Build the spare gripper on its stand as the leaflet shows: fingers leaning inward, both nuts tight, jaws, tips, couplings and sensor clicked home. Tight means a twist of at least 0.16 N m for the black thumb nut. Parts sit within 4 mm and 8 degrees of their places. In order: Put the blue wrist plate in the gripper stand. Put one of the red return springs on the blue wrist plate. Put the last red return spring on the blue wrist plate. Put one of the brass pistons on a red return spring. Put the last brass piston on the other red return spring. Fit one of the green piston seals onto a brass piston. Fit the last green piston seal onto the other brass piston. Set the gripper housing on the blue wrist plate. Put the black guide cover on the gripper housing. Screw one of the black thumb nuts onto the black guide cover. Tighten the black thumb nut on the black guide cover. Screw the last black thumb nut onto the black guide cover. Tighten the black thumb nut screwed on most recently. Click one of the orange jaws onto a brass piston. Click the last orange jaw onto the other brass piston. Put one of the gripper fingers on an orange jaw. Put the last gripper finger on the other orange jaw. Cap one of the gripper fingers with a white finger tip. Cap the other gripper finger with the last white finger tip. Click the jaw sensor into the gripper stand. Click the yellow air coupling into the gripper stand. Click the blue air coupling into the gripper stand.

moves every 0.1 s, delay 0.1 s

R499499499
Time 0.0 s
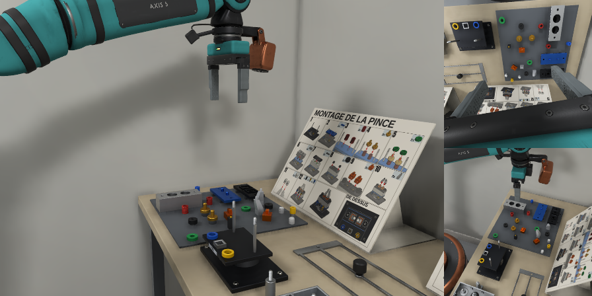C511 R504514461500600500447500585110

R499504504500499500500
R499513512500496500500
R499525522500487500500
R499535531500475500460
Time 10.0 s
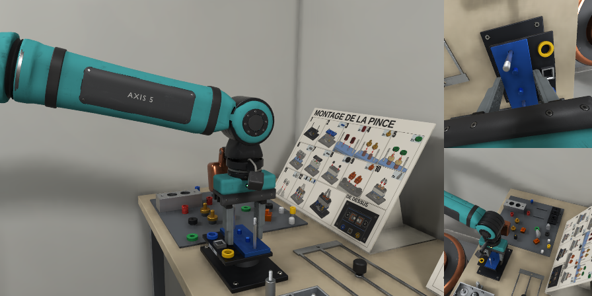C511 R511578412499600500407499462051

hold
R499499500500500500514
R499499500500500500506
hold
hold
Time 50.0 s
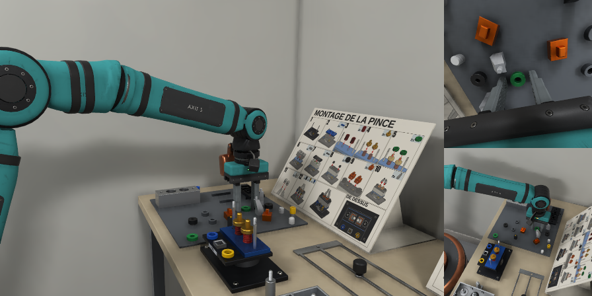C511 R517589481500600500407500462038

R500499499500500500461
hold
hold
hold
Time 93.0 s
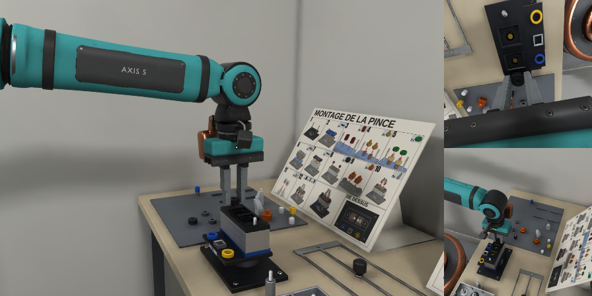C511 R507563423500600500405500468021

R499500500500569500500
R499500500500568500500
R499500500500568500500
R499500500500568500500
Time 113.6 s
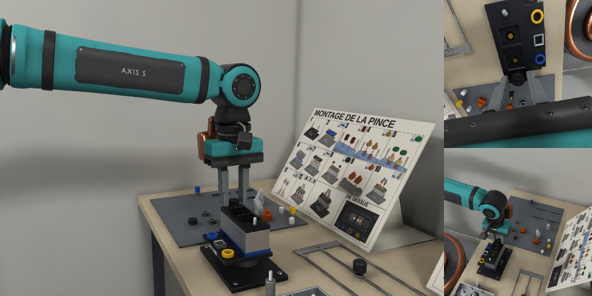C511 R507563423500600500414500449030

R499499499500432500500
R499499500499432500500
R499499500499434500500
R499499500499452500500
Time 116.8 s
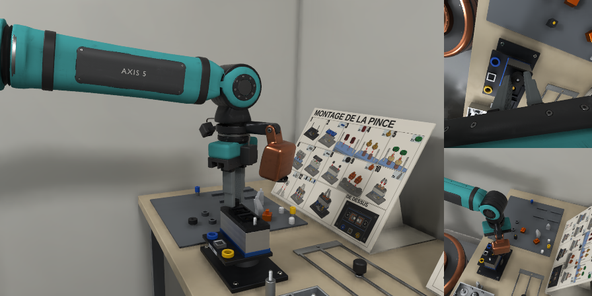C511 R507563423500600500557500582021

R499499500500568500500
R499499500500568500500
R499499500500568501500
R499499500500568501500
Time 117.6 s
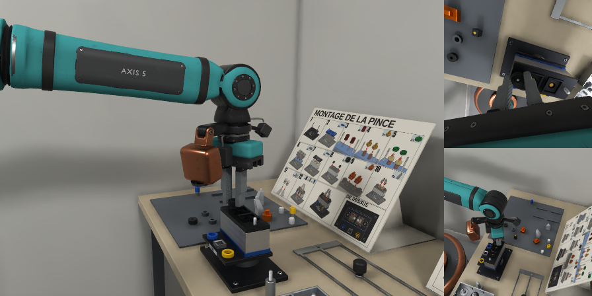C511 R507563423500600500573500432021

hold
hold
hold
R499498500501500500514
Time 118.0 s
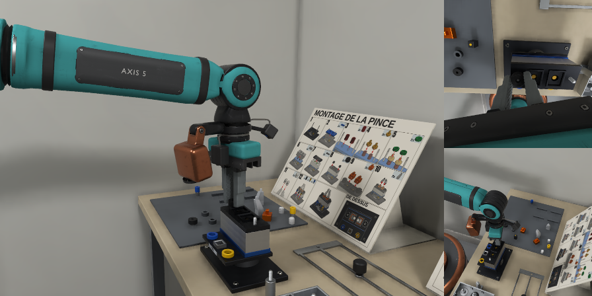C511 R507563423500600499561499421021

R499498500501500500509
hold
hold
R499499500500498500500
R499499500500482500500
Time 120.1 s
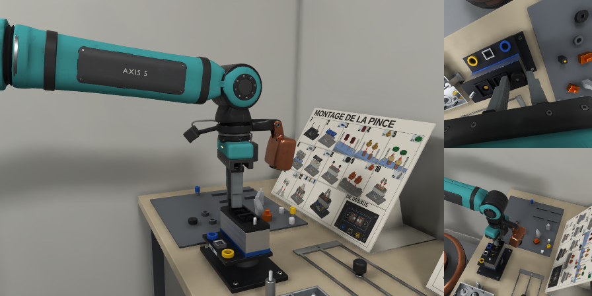C511 R507563423500600500470500595030

R499499499500472500470
hold
R499499500
hold
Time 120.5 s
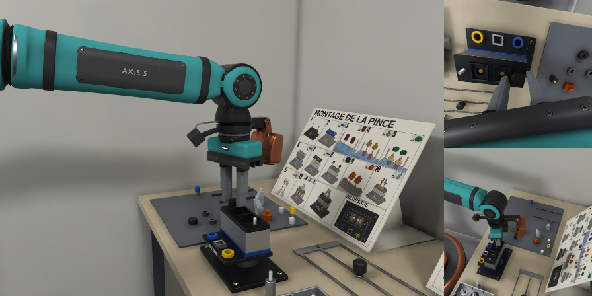C511 R507563423500600500432500573030

hold
hold
R499499500500502500500
R499499500500518499500
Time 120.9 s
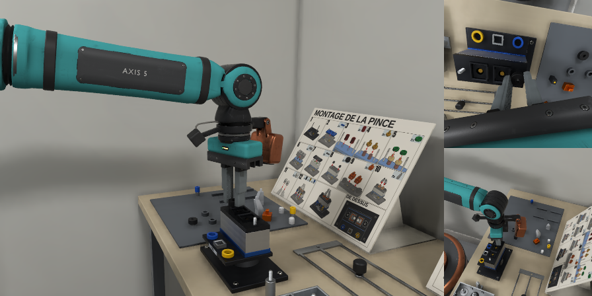C511 R507563423500600500432500573021

R499499499500540499500
R499499499500557499500
R499499499500564500500
R499499499500566500500
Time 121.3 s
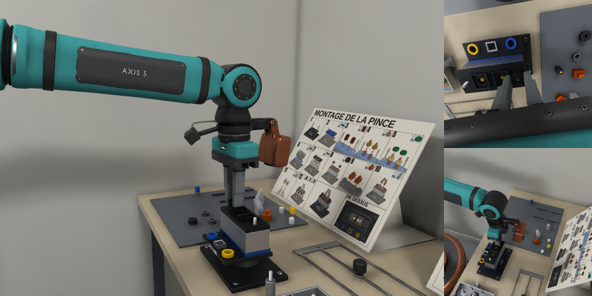C511 R507563423500600500463500593021

R499499499500566500500
R499499500500566500500
R499499500500566500500
R499499500500567500500
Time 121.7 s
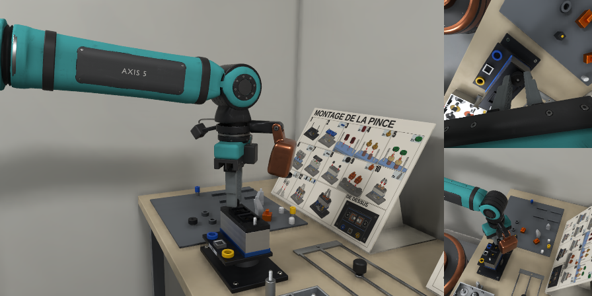C511 R507563423500600500540500592021

R499499500500567500500
R499499500500567500500
R499499500500566500500
R499499500500567500500
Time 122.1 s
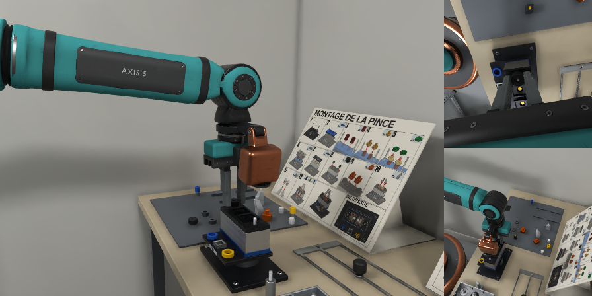C511 R507563423500600500590500544021

R499499500500565500500
R499499499500549500500
R499499499500528500500
hold
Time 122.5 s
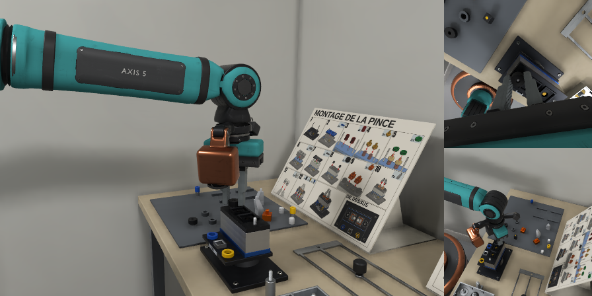C511 R507563423500600500593500463021

hold
hold
R499499500
R499499500500501500515
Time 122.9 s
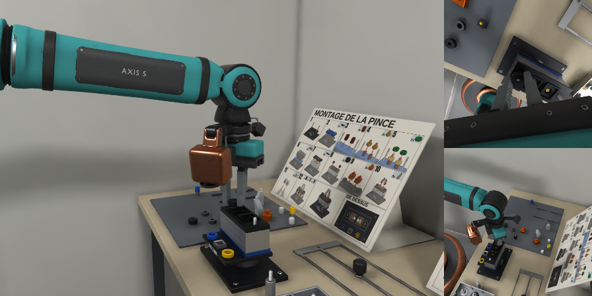C511 R507563423500600500589500455021

R499499500500501500509
hold
hold
hold
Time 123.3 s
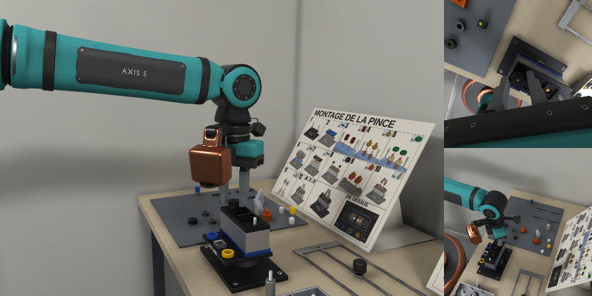C511 R507563423500600500589500454030

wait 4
R499500499
hold
hold
hold
R498486501500499500500
R497475504500495500500
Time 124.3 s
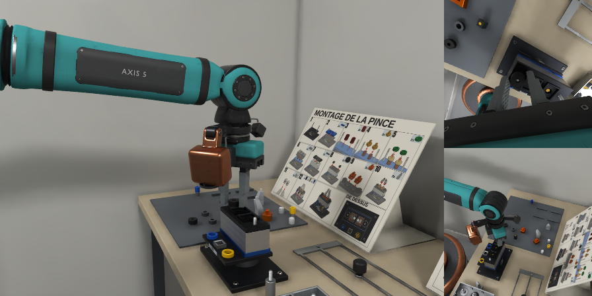C511 R507564423500600500589500454030

R490472513500483500500
R482480523500470500506
R478492530500459500500
R477502531500454500500
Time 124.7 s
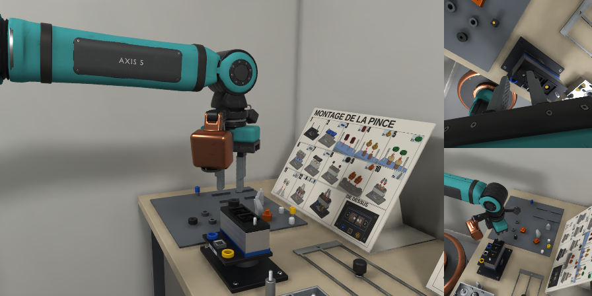C511 R505557425500600500594500465030

R478510530500453500500
R479514528501453500500
R479515527501453500500
R479516527501452500500
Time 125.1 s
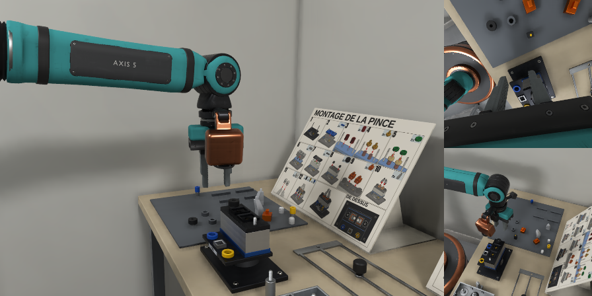C511 R498558436500600499598500518036

R480517527500452500500
R480517527500453500500
R479519528500453500500
R479520528501455500500
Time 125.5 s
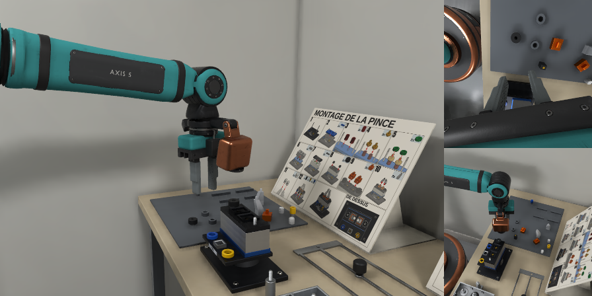C511 R490565447500600499568500573036

R481521525501465500500
R485520520501478500500
R490514512
R495507505500496500500
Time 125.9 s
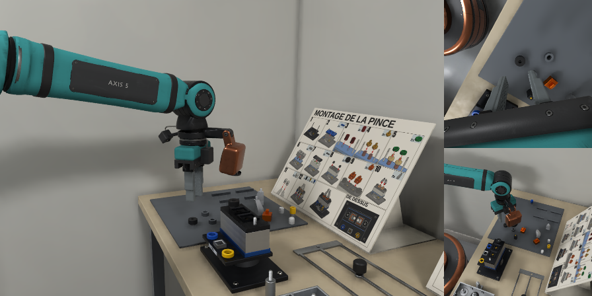C511 R484571455500600500532500595036

R498501501
hold
hold
R499508499501501501500
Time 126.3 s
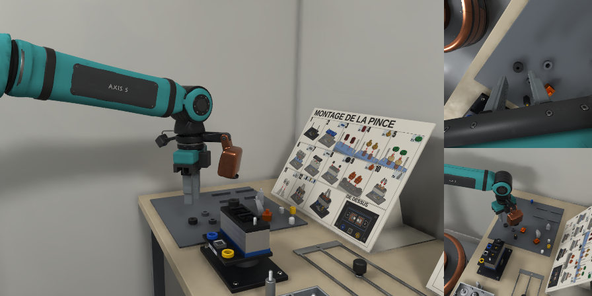C511 R483574457500600499526500597036

R499517499
R499527499
R500529500
R500526499
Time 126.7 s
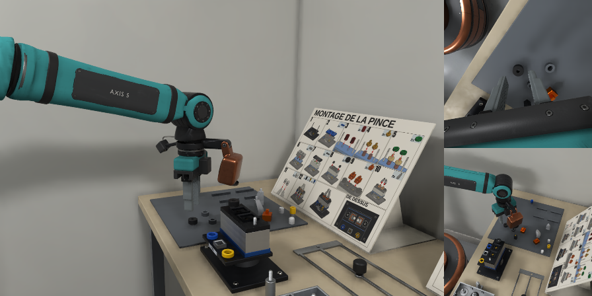C511 R483578457499600500527500596036

R500519499
R499511499
hold
hold
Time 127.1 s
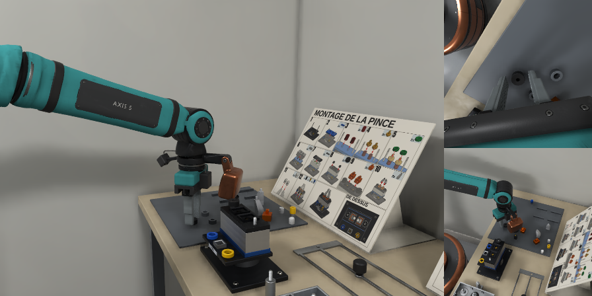C511 R483587457499600500527500596036

hold
R499499499500500500464
hold
hold
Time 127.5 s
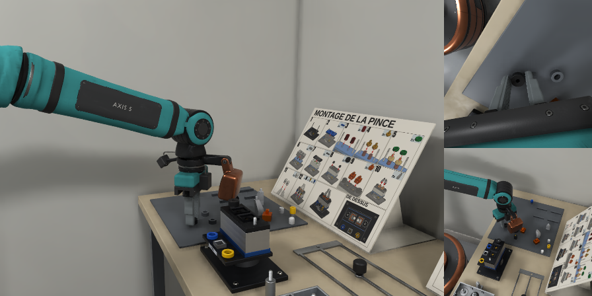C511 R483587457499600500527500596022

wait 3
R500488499500498500500
R501476498500494500500
R503463494501482500500
R505457489500470500500
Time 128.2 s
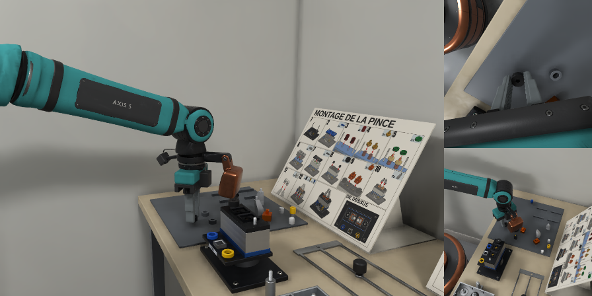C511 R483584457499600500524500597021

R507458486500460500500
R508465484500455500500
R510472482500453500500
R511476480500453500500
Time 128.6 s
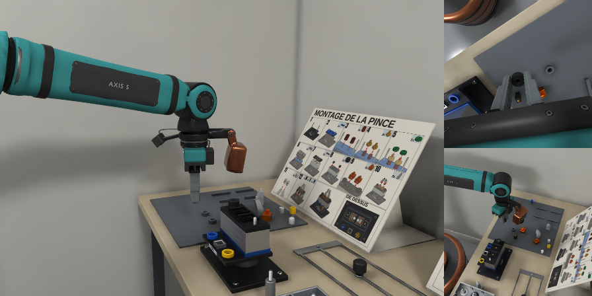C511 R485571453499600500483500599021

R512478478500454500500
R512480477500454500500
R513483476500454500500
R513485475500453500500
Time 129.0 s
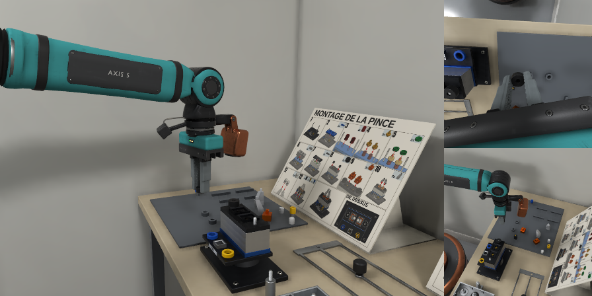C511 R489563446499600500433499574021

R514487474500453500500
R515488473500453500500
R515490473500453500500
R515491473500453500500
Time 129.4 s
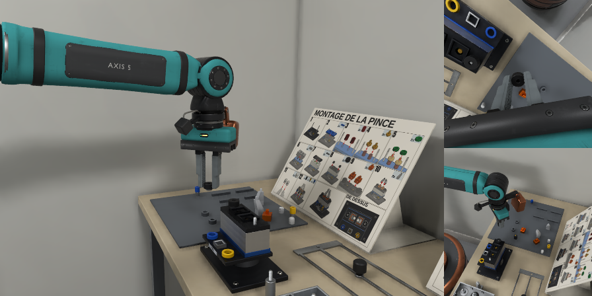C511 R494559437499600500404499527021

R515493473500453500500
R515493472500454500500
R515494472500454499500
R515494472500453499500
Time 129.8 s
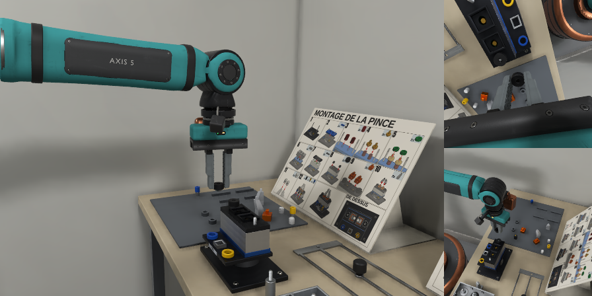C511 R500556428499600500404499472021

R515494473499453499500
R516494473499453500500
R516494473499454500500
R516494470499454500500
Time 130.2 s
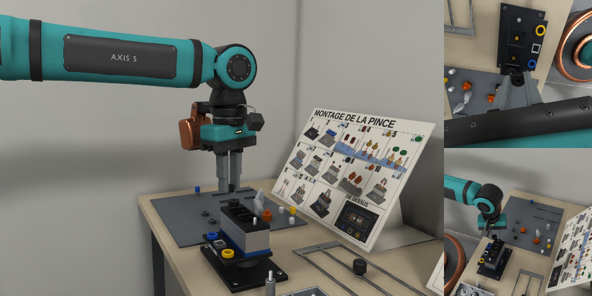C511 R505555419500600500434500425021

R518495466499454500500
R521498462500457500500
R519504466500468500500
R515510474499481500500
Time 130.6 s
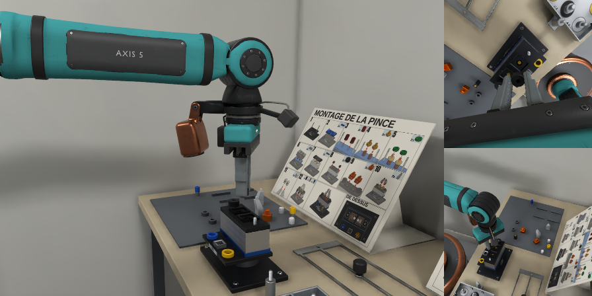C511 R512553408500600500483500402021

R508511485
R503509493499497499500
R500505498
hold
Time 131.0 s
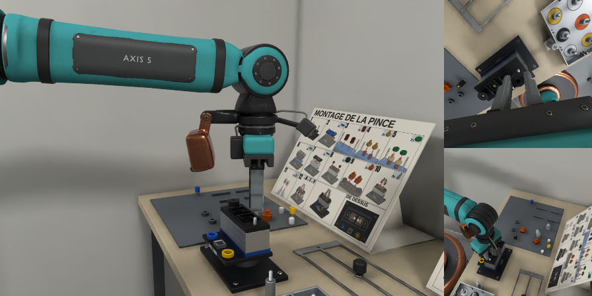C511 R516557401500600499499499400021

hold
R499500500
hold
hold
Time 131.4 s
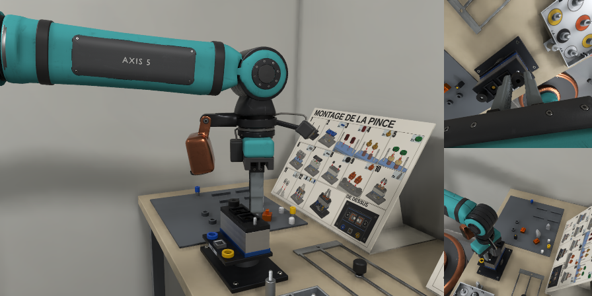C511 R516558401501600499500499400021

hold
R498503500
R498508500501500501500
R498511500
R499511500
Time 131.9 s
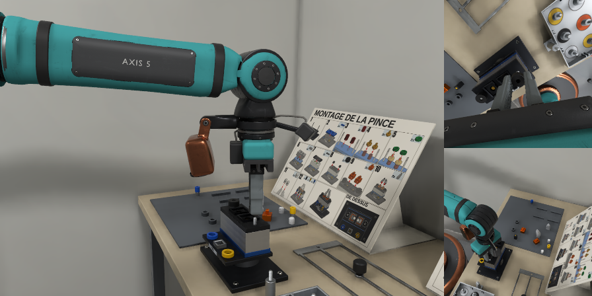C511 R516559401501600499500499400021

R499507500
hold
hold
hold
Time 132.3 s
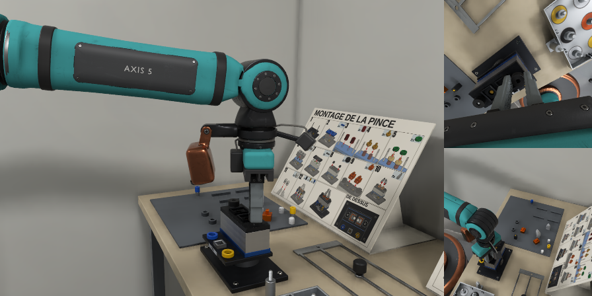C511 R516562401500600500500500400021

R499499500500522500500
R499499500500545500500
R499499499500562500500
R499499499500566500500
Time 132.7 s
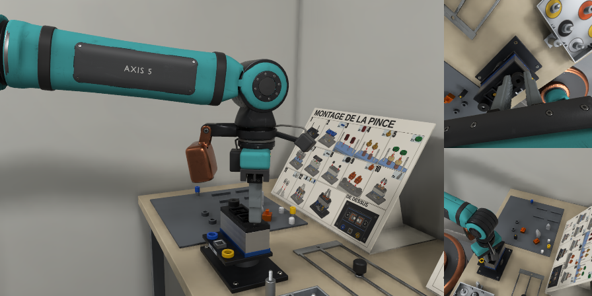C511 R516562401500600500487500401021

R499499499500567500500
R499499499500567500500
R499499500500567500500
R498499500500568500500
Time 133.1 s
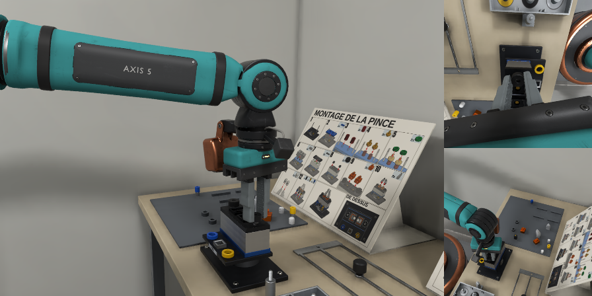C511 R516562401500600500415500448021

R498499500500568500500
R498499500500568500500
R499499500500567500500
R499499500500567500500
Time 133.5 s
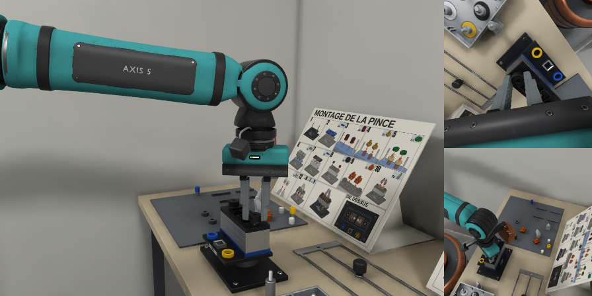C511 R516562401500600500403500526021

R499499500500567500500
R499499500500567500500
R499499500500567500500
R499499500500568500500
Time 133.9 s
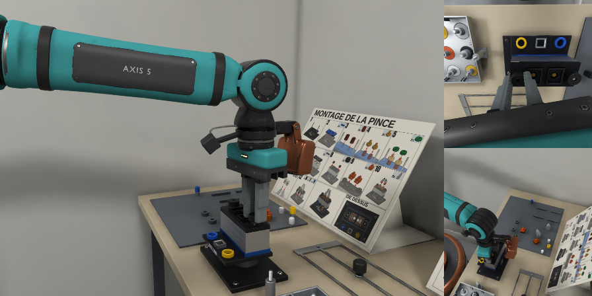C511 R515562401500600500443500582021

R499499500500568500500
R499499500500568500500
R499499500500567500500
R499499500500567500500
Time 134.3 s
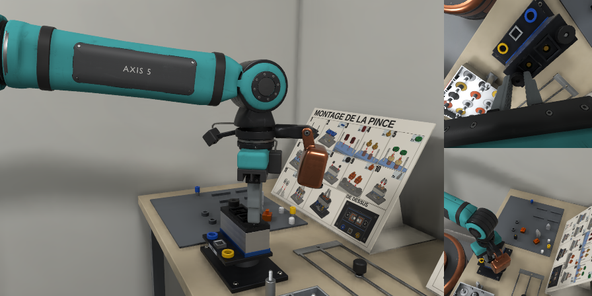C511 R515563401500600500530500595021

R499499500500567500500
R499499500500568500500
R499499500500568500500
R499499500500568500500
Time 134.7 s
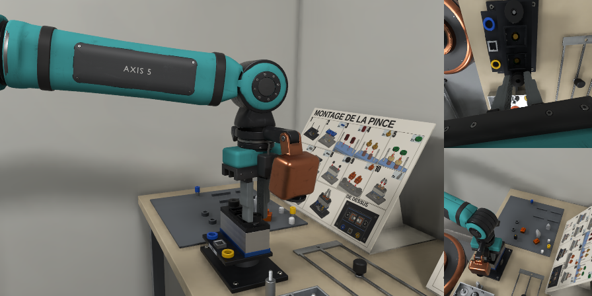C511 R515563401500600500590500544021

R499499500500567500500
R499499500500567500500
R499499500500567500500
R499499499500568500500
